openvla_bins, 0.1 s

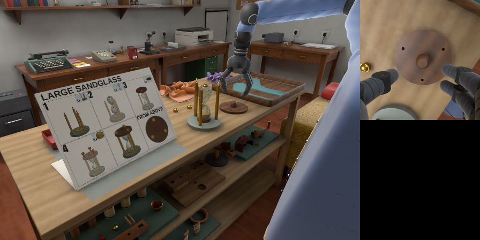R 271 -144 1194, -6 90 43, 90 23 -37, 71, tips 0 -48 176, 15 46 178, -15 46 178. Base. Camera 493, -1 -90 -44

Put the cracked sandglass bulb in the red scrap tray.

126 125 122 125 133 140 120 128 128 128 128 128 128 128 128 128 128 128 128
